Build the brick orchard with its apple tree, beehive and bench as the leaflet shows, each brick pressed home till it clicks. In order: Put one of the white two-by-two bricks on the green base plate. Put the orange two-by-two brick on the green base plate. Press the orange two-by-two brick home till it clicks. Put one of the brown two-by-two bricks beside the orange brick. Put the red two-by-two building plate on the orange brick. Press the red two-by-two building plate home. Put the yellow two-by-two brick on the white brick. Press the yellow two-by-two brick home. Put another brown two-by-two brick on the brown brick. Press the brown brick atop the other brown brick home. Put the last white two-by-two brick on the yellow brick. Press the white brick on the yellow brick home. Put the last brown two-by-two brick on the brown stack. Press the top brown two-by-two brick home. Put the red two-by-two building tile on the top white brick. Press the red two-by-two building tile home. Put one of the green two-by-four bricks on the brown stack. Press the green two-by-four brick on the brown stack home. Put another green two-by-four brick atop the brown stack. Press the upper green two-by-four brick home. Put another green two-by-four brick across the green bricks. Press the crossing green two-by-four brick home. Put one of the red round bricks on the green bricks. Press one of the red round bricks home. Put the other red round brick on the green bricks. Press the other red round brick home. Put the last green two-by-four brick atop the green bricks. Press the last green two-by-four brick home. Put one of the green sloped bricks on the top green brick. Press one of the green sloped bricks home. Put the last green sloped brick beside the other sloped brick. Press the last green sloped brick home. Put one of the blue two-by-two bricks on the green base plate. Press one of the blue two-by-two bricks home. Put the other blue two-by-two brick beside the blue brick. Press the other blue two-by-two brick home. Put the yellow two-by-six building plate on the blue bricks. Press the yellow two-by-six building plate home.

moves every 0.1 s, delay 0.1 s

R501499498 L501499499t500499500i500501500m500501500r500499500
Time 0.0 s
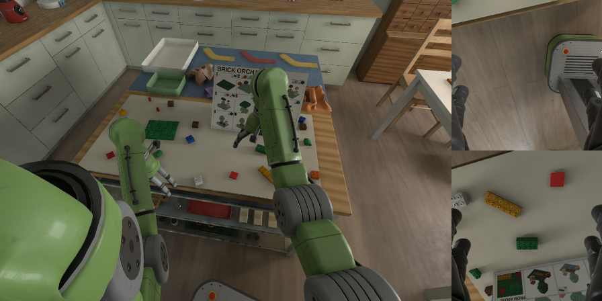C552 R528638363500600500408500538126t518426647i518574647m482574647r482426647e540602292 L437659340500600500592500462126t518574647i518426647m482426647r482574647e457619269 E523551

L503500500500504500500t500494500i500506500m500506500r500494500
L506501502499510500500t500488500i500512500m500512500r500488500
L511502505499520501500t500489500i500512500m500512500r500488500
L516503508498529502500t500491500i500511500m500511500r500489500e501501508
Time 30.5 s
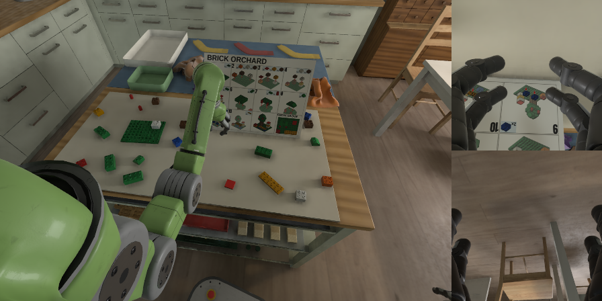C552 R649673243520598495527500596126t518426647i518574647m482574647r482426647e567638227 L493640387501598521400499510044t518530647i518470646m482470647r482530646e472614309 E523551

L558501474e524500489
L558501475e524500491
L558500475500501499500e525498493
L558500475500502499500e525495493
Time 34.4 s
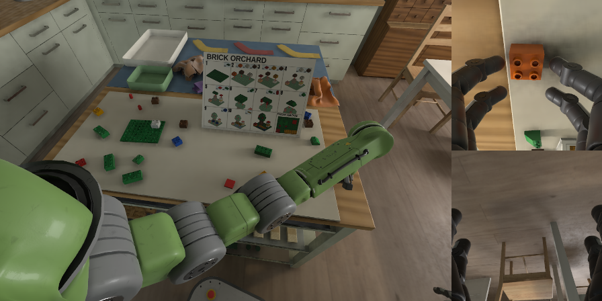C552 R648672244520598495527500596126t518426647i518574647m482574647r482426647e566638227 L590655346503598521401500515041t518528647i518471646m482472647r482529646e521601295 E523551

Lt500489500i500512500m500512500r500489500
Lt500494500i500505500m500505500r500495500
Lt500496499i500506500m500504500r500495500
Lt500495498i500505498m500504499r500497499
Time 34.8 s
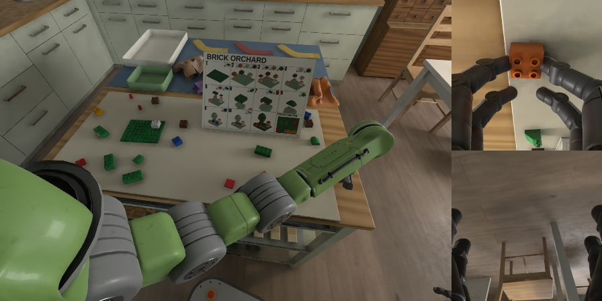C552 R648672244520598495527500596126t518426647i518574647m482574647r482426647e566638227 L590654346504598521401500515024t518518648i518478647m482483647r482518646e521601295 E523551

Lt500491497i500511497m500509497r500492498
Lt500488496i500515495m500513495r500489496
Lt500489496i500516495r500490496
Lt500489496
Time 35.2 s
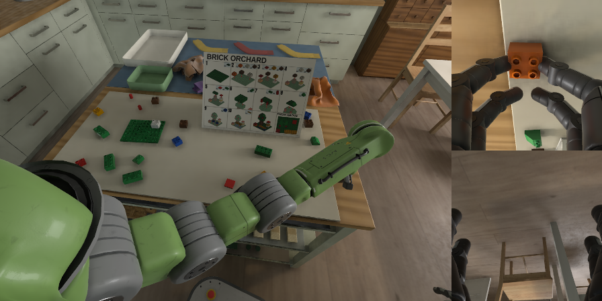C552 R648672244520598495527500596126t518426647i518574647m482574647r482426647e566638227 L590655346503598521401500515021t518516647i518479647m482493643r482509644e521601295 E523551

Lm500502499r500497499
Lt500490497i500514496m500501500r500499500
Lt500491497i500513496m500500501r500500501
Lt500492497i500512496m500499500r500501500
Li500511497m500499501r500501501
Lt500493498i500510498m500497501r500502501
L498497500t500494498r500502501
L498492500i500510497
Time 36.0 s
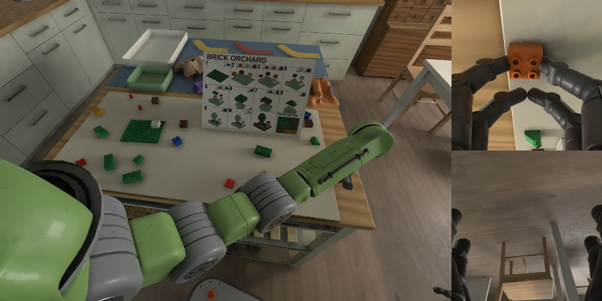C552 R648672244520598495527500596126t518426647i518574647m482574647r482426647e566638227 L590655346503598521401500515021t518516647i518479647m482492644r482509644e521601295 E523551

L492485501t500494498i500508497r500502500
L482478504i500507498m500498501r500503501
L467479507t500494499
L452484511500499500500t500494498i500510497m500499500r500501500
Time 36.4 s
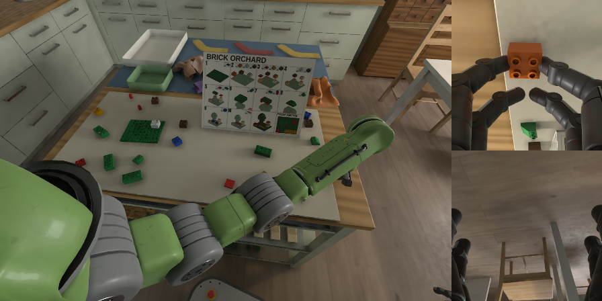C552 R648672244520598495527500596126t518426647i518574647m482574647r482426647e566638227 L585648347504598521401501515023t518517647i518478648m482490645r482512645e516603295 E523551

L441490515t500493498r500499500
Re501499500 L437493516t500493498i500510497r500499500e465520502
L436495516499499501500r500501500e464517502
L437497516r500501500e466514501
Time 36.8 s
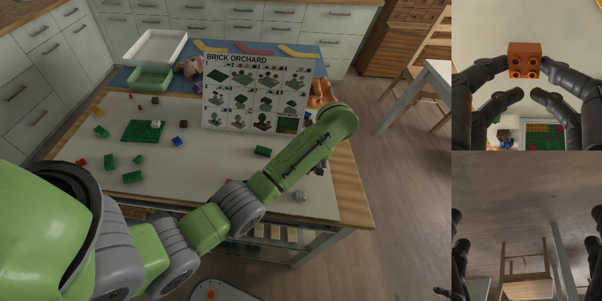C552 R648672244520598495527500596126t518426647i518574647m482574647r482426647e566637227 L562644353504598521401501514026t518518648i518476648m482490645r482512645e501611295 E523551

L437497516i500511497e467512501
L436498517500499501500
L436497517
L436498516499499501500t500492497i500512497
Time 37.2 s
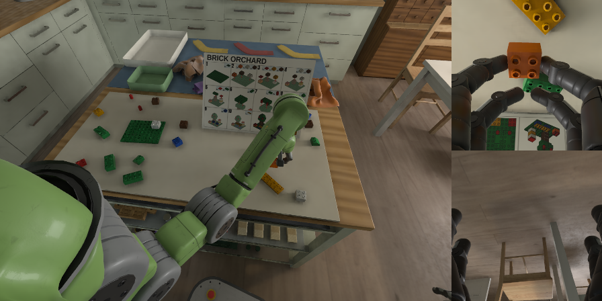C552 R648673244520598495527500596126t518426647i518574647m482574647r482426647e566638227 L536644360504598521401501513027t518518648i518476648m482490645r482513645e486617294 E523551

L436498516499499501500r500499500
L436498516
L436498516500499501500i500513497m500501500
Re500501500 L437499516500498501500t500491497i500514496m500502500r500498499e476496499
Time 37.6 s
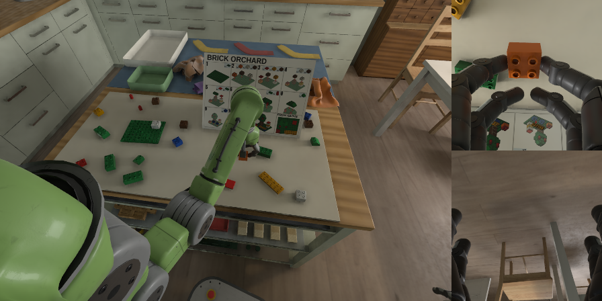C552 R649673244520598495527500596126t518426647i518574647m482574647r482426647e566638227 L509643367504598520401501512027t518518648i518476648m482490645r482512645e475618294 E523551

L437499516
L437499516
L437499516
L437499516500499500500t500492497i500513496m500499500r500501500
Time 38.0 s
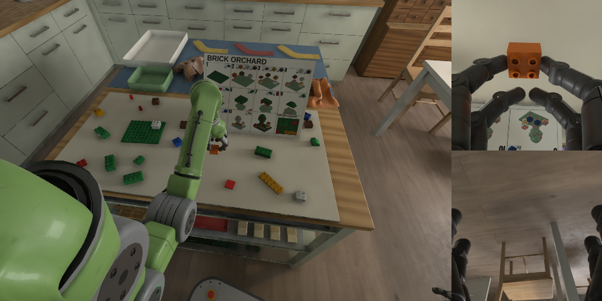C552 R649673244520598495527500596126t518426647i518574647m482574647r482426647e567638227 L486643373503598520401501511027t518518648i518476648m482492645r482510644e468618294 E523551

L437499516
L437499515500499501500i500512497r500501501
L438499515501499501500t500491497i500513497r500499500
L438499516501498501500t500489497i500515496m500502499r500497500e477499517
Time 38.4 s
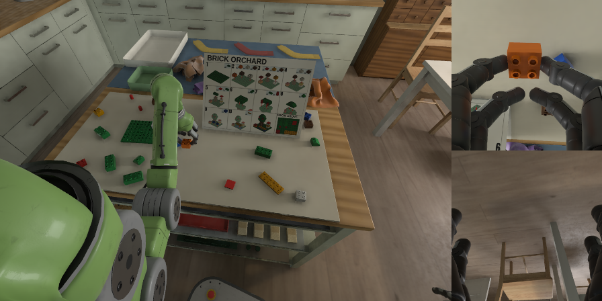C552 R649673244520598495527500596126t518426647i518574647m482574647r482426647e567638227 L456643381504598520400502510027t518518648i518476648m482491645r482511645e456616301 E523551

Re501501500 L438500516m500503499r500497499e475499521
L438500516m500502499
L438500516t500491497i500514496m500499500r500501500
L438501516501499501500t500492497i500512497m500497501r500503501
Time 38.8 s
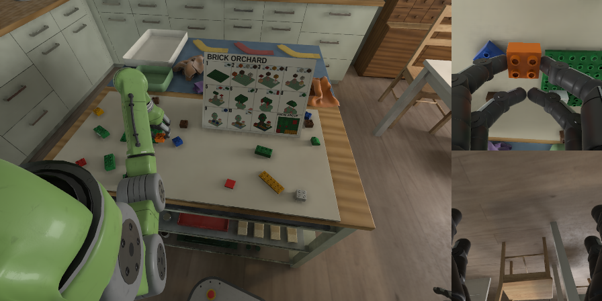C552 R649672244520598495527500596126t518426647i518574647m482574647r482426647e567638227 L430643388503598520400502508027t518518648i518475648m482493644r482509644e445613309 E523551

L439502515t500493497i500511497m500496501r500504501
L440503515501499501500m500497501r500504501
L446506514r500502501
L457511511501499501500t500490497i500515496m500503499r500497499
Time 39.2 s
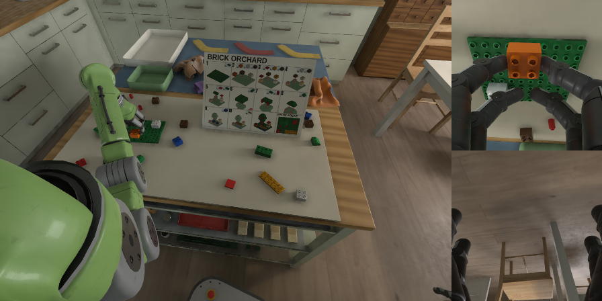C552 R649672243520598495527500596126t518426647i518574647m482574647r482426647e567638227 L408644394503598519400502508027t518518648i518475648m482490645r482512645e435609315 E523551

L472513506501499501500t500488496i500519494m500506498r500493498
L487512503m500507498r500493497
L497508501i500518495m500504499r500496499
Lt500489496i500517495m500501500r500499500
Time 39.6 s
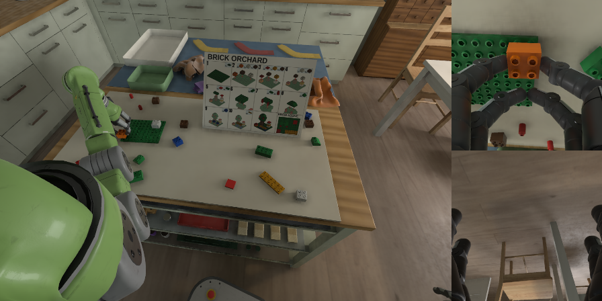C552 R649672243520598495527500596126t518426647i518574647m482574647r482426647e567638227 L394650397503598520400502507027t518518648i518476648m482494643r482508644e428606319 E523551

Lt500490497i500515496m500499501r500501501
Lt500491497i500514496m500498500r500502500
Li500513497m500497501r500503501
Lt500492498i500512497m500497501
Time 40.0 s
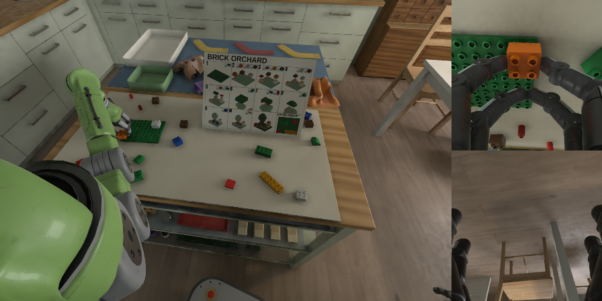C552 R649672243520598495527500596126t518426647i518574647m482574647r482426647e567638227 L394650397502598520400501507027t518518648i518476648m482492644r482510644e428606319 E523551

L501499499
L502498499i500513496m500499500
L503498498i500512497r500501500
Lt500493497m500499500r500502500
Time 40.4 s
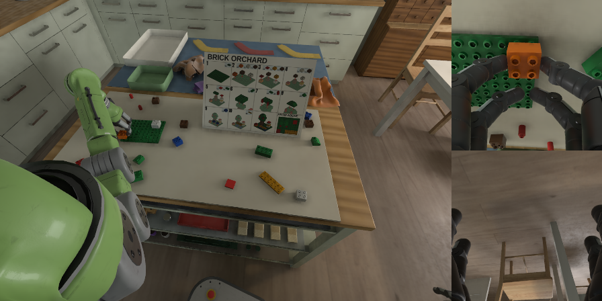C552 R649672243520598495527500596126t518426647i518574647m482574647r482426647e567638227 L395650397502598520400501507027t518518648i518476648m482490645r482511645e429607318 E523551

Li500511498m500498501
Lt500493498
L500500499t500491497i500515496m500502499r500498499
L500501500t500490497i500516495m500505498r500496499
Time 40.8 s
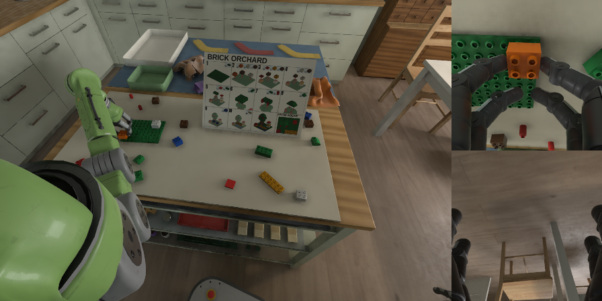C552 R649672243520598495527500596126t518426647i518574647m482574647r482426647e567638227 L395650397502598520400501507027t518518648i518475649m482489645r482512645e429607318 E523551

L499502500501500501500m500504499
L500502499
L500502498i500514496m500499500r500501500
L500502499t500491497i500513496m500498500
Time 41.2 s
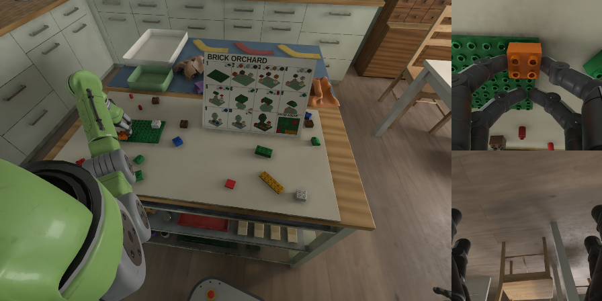C552 R649672243520598495527500596126t518426647i518574647m482574647r482426647e567638227 L395652398502598521400500507027t518518648i518476648m482493644r482509644e429608318 E523551

L500503499t500492498i500512497m500497501r500503501
Li500509497m500497501
Lt500495498i500508498r500502501
L501502499t500495498m500498501r500502501
Li500507499m500498501r500502501
Lt500494498i500508498m500500501r500501500
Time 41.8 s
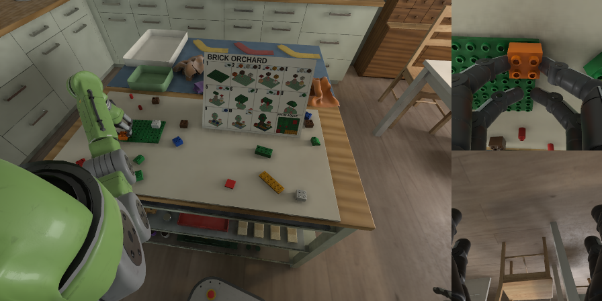C552 R649672244520598495527500596126t518426647i518574647m482574647r482426647e567638227 L395652398502598521400500507022t518517647i518479647m482489645r482513646e429608318 E523551

L500501499t500492498i500510497m500502499r500498499
L500500499
L501497499500500501500t500494498
Lt500495498i500509498m500499500r500501500
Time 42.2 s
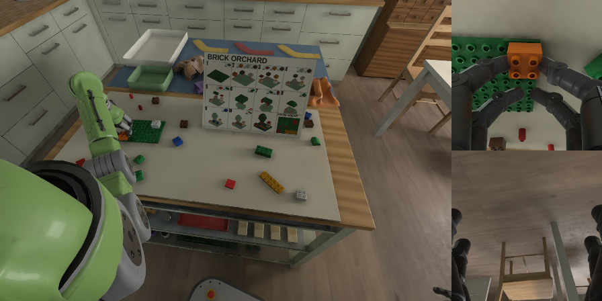C552 R649672244520598495527500596126t518426647i518574647m482574647r482426647e567638227 L395652397501598521400500507022t518516648i518479647m482490645r482511645e429608318 E523551

Lt500496498i500508498r500502501
L501500499m500498501
L501503499t500494498i500510498m500501500r500499500
L500505499t500491497i500512496m500504498r500495498
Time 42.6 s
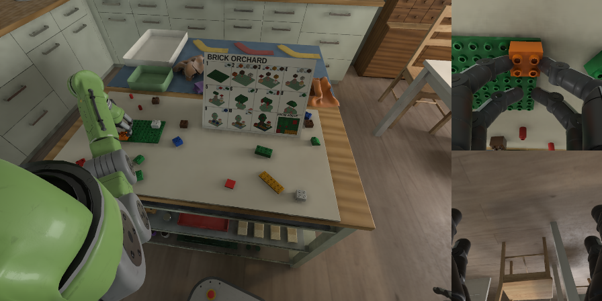C552 R649672244520598495527500596126t518426647i518574647m482574647r482426647e567638227 L395652398501598521400499507022t518518647i518480647m482489645r482513646e429608318 E523551

Lt500490497i500514496m500506498r500494498
Li500513496
Lm500502499r500498499
Lt500493497i500511497m500499500r500501500
Lt500494498i500510498m500498501r500502501
L500500499i500509498m500497501r500503501
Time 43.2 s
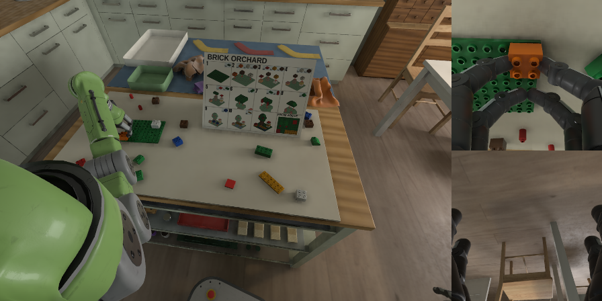C552 R649672244520598495527500596126t518426647i518574647m482574647r482426647e567638227 L395652398501598520400499507022t518517647i518480647m482493644r482509644e429608318 E523551

hold
L500500500
hold
Li500508497m500498500r500501500
Lt500497499i500504499m500497501r500502501
L500502500t500501500i500501500m500495501r500503501
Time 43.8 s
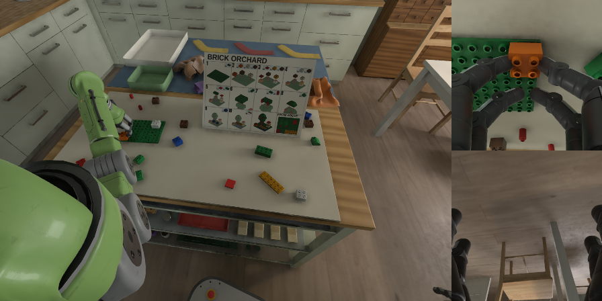C552 R649672244520598495527500596126t518426647i518574647m482574647r482426647e567638227 L395652398501598520400499507022t518517647i518479647m482490644r482511645e429608318 E523551

Lt500503500i500498500m500492501r500507501
Lt500507500i500494500m500488501r500511501
Lt500508499i500494499m500488501r500512501
Li500496500m500491501
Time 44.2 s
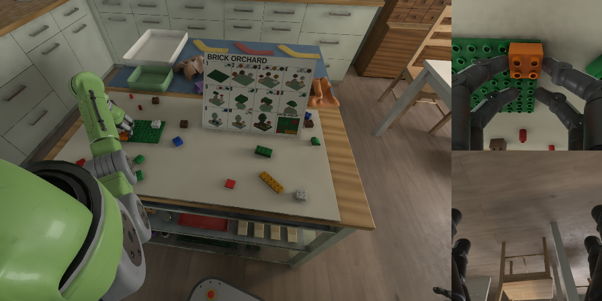C552 R649672244520598495527500596126t518426647i518574647m482574647r482426647e567638227 L395653397501598520400500507033t518523647i518475647m482480646r482520646e429608318 E523551

Li500499499r500505500
Li500501500
L501494499
L501489499t500499500i500502500m500502500r500498500
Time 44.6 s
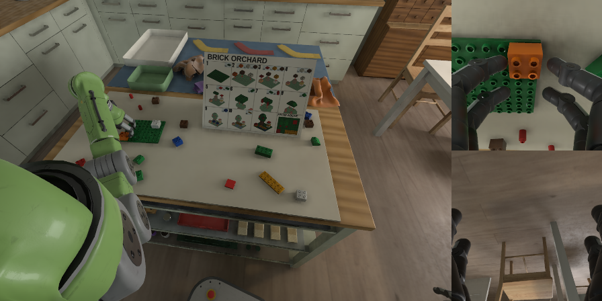C552 R649672243520598495527500596126t518426647i518574647m482574647r482426647e567638227 L395653397501598521400499507039t518528646i518473647m482474647r482526646e429608318 E523551

L501486499t500493500i500505500m500505500r500495500
L501487499500500499500t500491500i500505500
L501491499t500496500i500505500m500505500r500495500
L501495499t500496500i500505500m500505500r500495500
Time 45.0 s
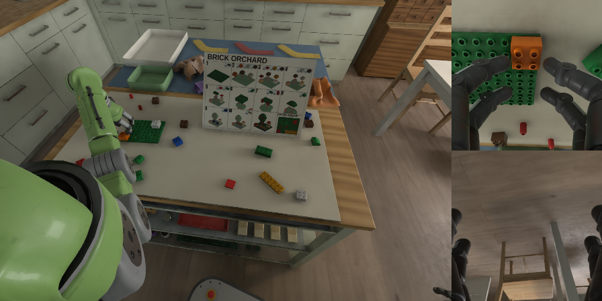C552 R649672243520598495527500596126t518426647i518574647m482574647r482426647e567638227 L395648398502598521400500507028t518520646i518477647m482478647r482522646e429606319 E523551

Li500504499m500504499r500496499
Lt500499500i500501500m500501500r500499500
Lt500496500i500505500m500505500r500496500
L500499499t500496500m500504500
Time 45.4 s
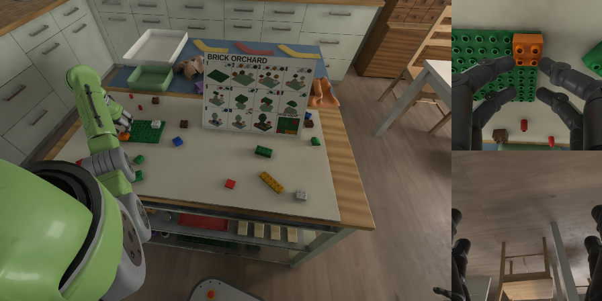C552 R649672243520598495527500596126t518426647i518574647m482574647r482426647e567638227 L396647398502598521400500507022t518518646i518481646m482482646r482519646e429606319 E523551

Lt500496500i500505500m500504500r500496500
Lt500496500i500505500m500505500r500496500
Lt500496500i500505500r500496500
Lt500496500i500505500m500505500r500496500
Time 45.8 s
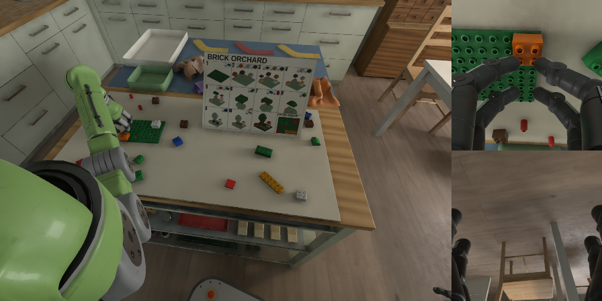C552 R649672243520598495527500596126t518426647i518574647m482574647r482426647e567638227 L395647398502598521400500507012t518514646i518486647m482486646r482515646e429606319 E523551

Lt500496500i500505500m500505500r500496500
Lt500496500i500505500m500505500r500496500
Lt500496500i500505500m500505500r500495500
Lt500496500i500504500m500504500r500495500
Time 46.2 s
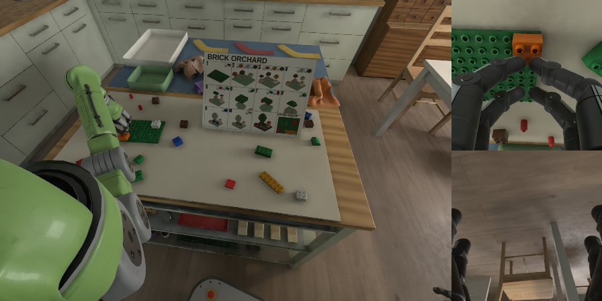C552 R649672243520598495527500596126t518426647i518574647m482574647r482426647e567638227 L395647398502598521400500507000t518508646i518492647m482493647r482509646e429606319 E523551

L500501499r500495500
L500503499t500496498i500507497m500506497r500494497
L500505499t500492496i500514494m500513494r500488494
L500507499t500488494i500519490m500519491r500483491
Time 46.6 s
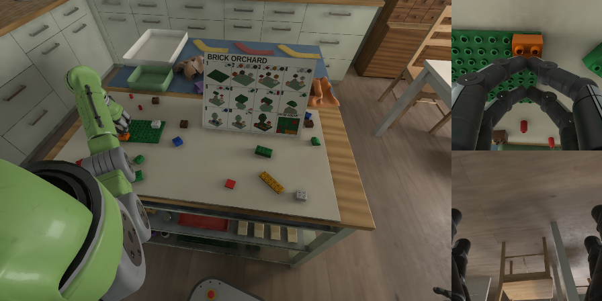C552 R649672243520598495527500596126t518426647i518574647m482574647r482426647e567638227 L395648398502598521400500507000t518506646i518494647m482495647r482506646e429606319 E523551

L501509498
L501513498t500490496i500515493m500515493r500486494
L500513499t500489495i500517492m500516491r500485492
hold
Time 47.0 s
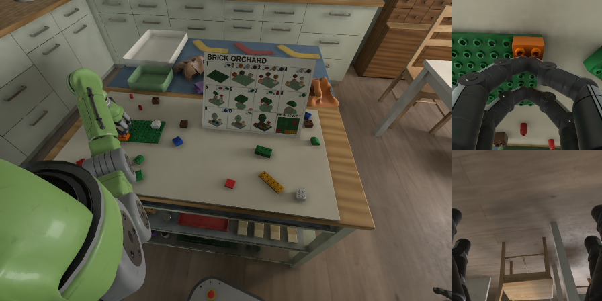C551 R649672244520598495527499596126t518426647i518574647m482574647r482426647e567638228 L395650398501598521400500507000t518505646i518496645m482496647r482505646e429607319 E523551

hold
L500503500r500486493
L500496500i500516493
L500492500500499500500
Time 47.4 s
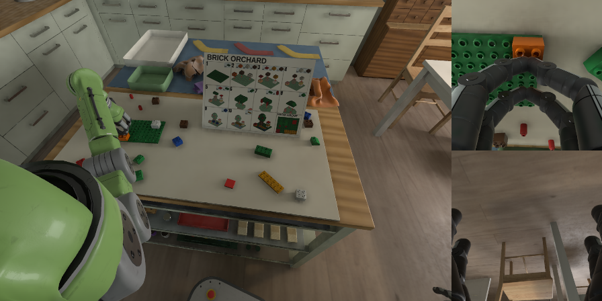C551 R649672244520598495527500596126t518426647i518574647m482574647r482426647e567638228 L395649398501598520400500507000t518505646i518496646m482495647r482505646e429606319 E523551

L501486498501497500500t500489495i500516492
L502476492503491500500t500497497i500507495m500508494r500494496
L503468486504484500500t500512499i500490499m500490498r500511500
L506465478506476500500t501518500i500477501m500478500r500522501
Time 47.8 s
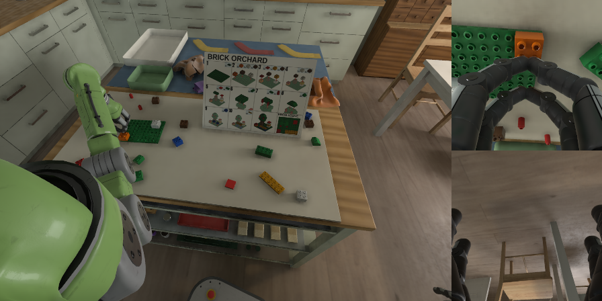C552 R649672243520598495527500596126t518426647i518574647m482574647r482426647e567638227 L396642396499597523400500497000t518507646i518495646m482494646r482505645e431606316 E523551

L508467471507469501500t500518501i500476502m500478501r500523502
L509470466507466502500t500513501
L509471465506466503500i500493500r500507500
L509472465506466503500
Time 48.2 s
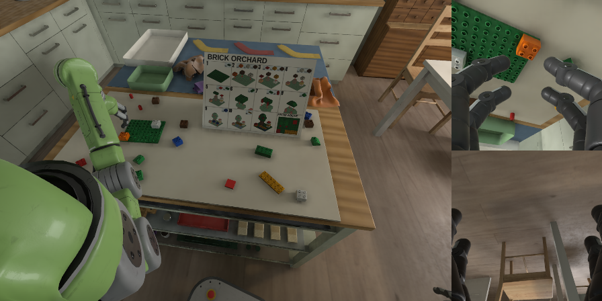C552 R649672244520598495527500596126t518426647i518574647m482574647r482426647e567638227 L398629384485594530411500455039t518527647i518472647m482473647r482528647e438610305 E523551

L508475467505468504500
L506480473503474503500
L505486481502482502500
L502493491500491501500
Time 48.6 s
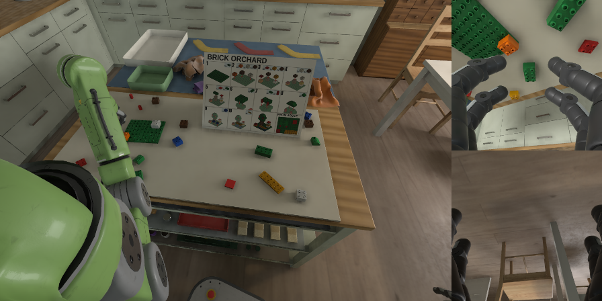C552 R649672244520598495527500596126t518426647i518574647m482574647r482426647e567638227 L401620373469591527434501425042t518529647i518471647m482471647r482529646e443609299 E523551

L500498497
hold
L500500499500500500500
hold
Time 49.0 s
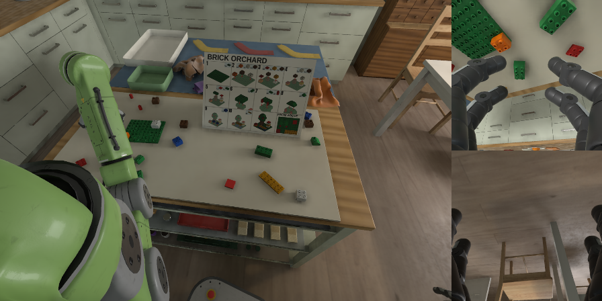C552 R649672244520598495527500596126t518426647i518574647m482574647r482426647e567638227 L401619371466591525441500420042t518529647i518471647m482471647r482529646e445608298 E523551

hold
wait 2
L499500499
hold
L499500499
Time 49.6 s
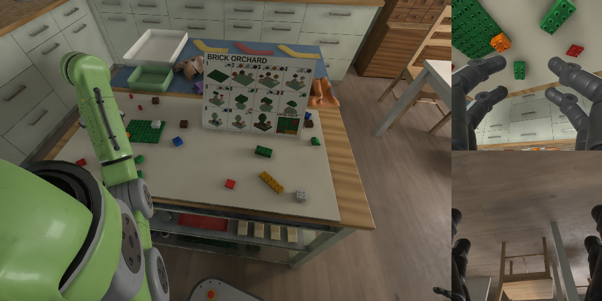C552 R649672244520598495527500596126t518426647i518574647m482574647r482426647e567638227 L401619371466591525441500420042t518529647i518471647m482471647r482529646e445608298 E523551

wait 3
B501497496
B505489485
B510478468
B515467452
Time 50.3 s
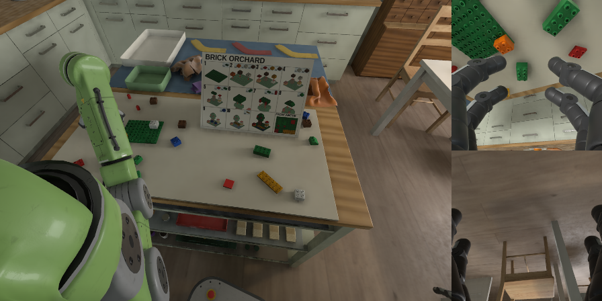C552 R650671244521598495527500596126t518426647i518574647m482574647r482426647e569638227 L402619371467591525440501420042t518529647i518471647m482471647r482529646e447609298 E523551

B518459440
B520453433
B520451430
B520452432
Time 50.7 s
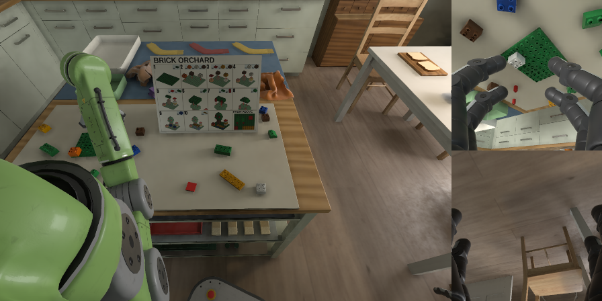C552 R649672243520598495527500596126t518426647i518574647m482574647r482426647e568638227 L402619370466591525440500420042t518529647i518471647m482471647r482529646e445608297 E523551

B518456437
B515464448
B511474462
B506486479
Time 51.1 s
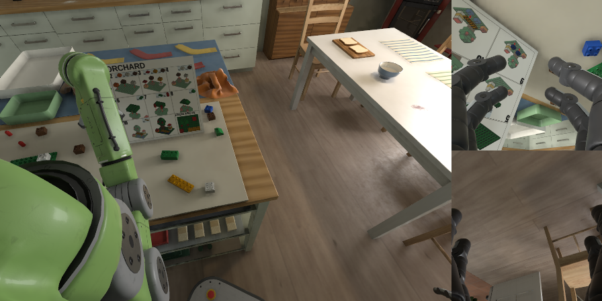C552 R648672243520598495527500596126t518426647i518574647m482574647r482426647e565638227 L400618370466591525441500420042t518529647i518471647m482471647r482529646e443609298 E523551

B504494489
B508493485
B517485470
B526475453
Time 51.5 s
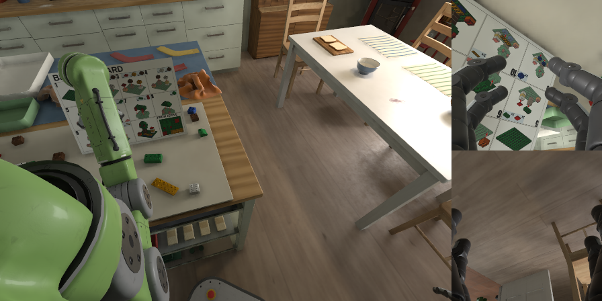C551 R650671244521598495527499596126t518426647i518574647m482574647r482426647e571638228 L402619371467591525441501420042t518529647i518471647m482471647r482529646e450609300 E523551

B533467440
B537462433
B538461430
B536462431
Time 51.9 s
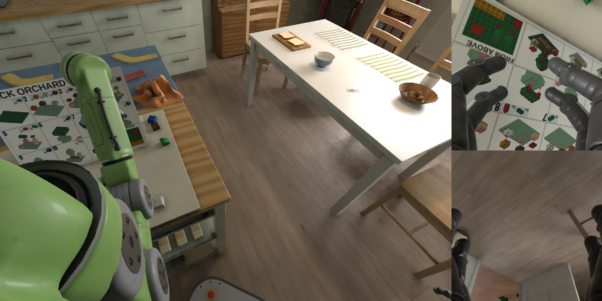C552 R649672243520598495527500596126t518426647i518574647m482574647r482426647e568638227 L402619370466591525440500420042t518529647i518471647m482471647r482529646e445608297 E523551

B532467438
B527473449
B520480462
B511489479
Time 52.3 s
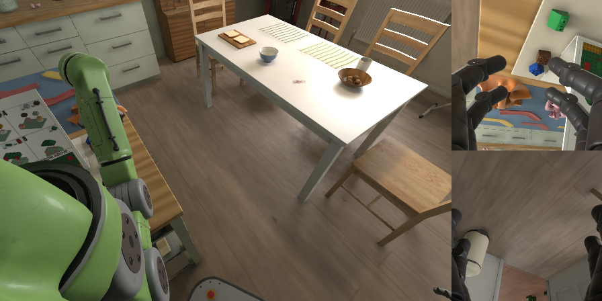C552 R648672243520598495527500596126t518426647i518574647m482574647r482426647e566638227 L401619370466591525441500420042t518529647i518471647m482471647r482529646e444609297 E523551

hold
hold
hold
hold
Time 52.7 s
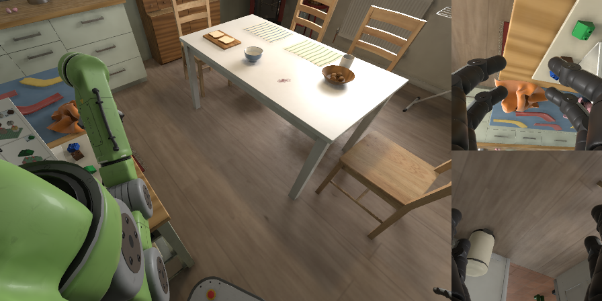C552 R649672243520598495527499596126t518426647i518574647m482574647r482426647e567638227 L401619370466591525441500420042t518529647i518471647m482471647r482529646e445609298 E523551

hold
hold
hold
hold
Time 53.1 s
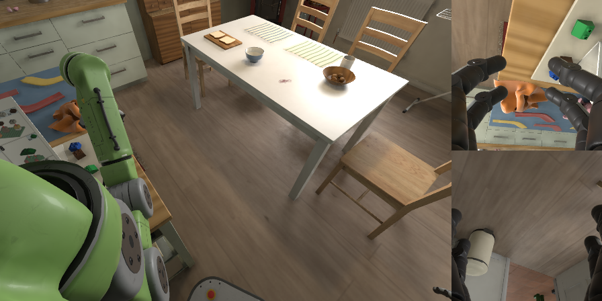C552 R649672244520598495527500596126t518426647i518574647m482574647r482426647e567638227 L401619371466591525441500420042t518529647i518471647m482471647r482529646e444609298 E523551

hold
hold
E502500
E518500
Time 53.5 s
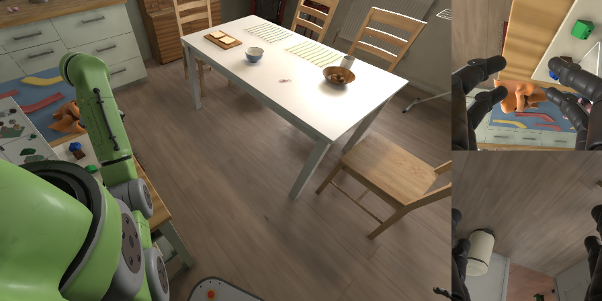C552 R649672244520598495527500596126t518426647i518574647m482574647r482426647e567638227 L401619371466591525440500420042t518529647i518471647m482471647r482529646e445609298 E523551

E547501
E581501
E610502
E624502
